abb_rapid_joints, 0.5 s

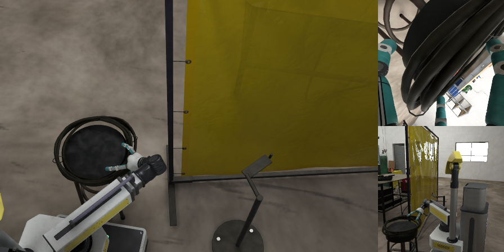R joints 38 11 11 51 -107 -103, 470 -99 605, 23 76 -60, 18 58 80, 142, tips 0 -82 146, 71 42 146, -71 41 146. Torso joints 274. Camera -366 -501 2379, 52 6 -85, 16 -99 3
MoveAbsJ [38.3,10.9,10.9,51.0,-106.8,-103.3], vmax, fine, tool0;
g_MoveTo 142.1;
Set_thumb [0.0,-81.8,146.2];
Set_index [71.4,41.5,146.3];
Set_middle [-71.1,40.8,146.5];
Set_torso [273.6];

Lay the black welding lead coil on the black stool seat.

MoveAbsJ [40.3,11.5,11.5,53.2,-108.0,-103.2], vmax, fine, tool0;
Set_thumb [0.0,-81.2,146.3];
Set_index [71.9,41.9,146.3];
Set_middle [-71.0,40.8,146.5];
Set_torso [272.2];
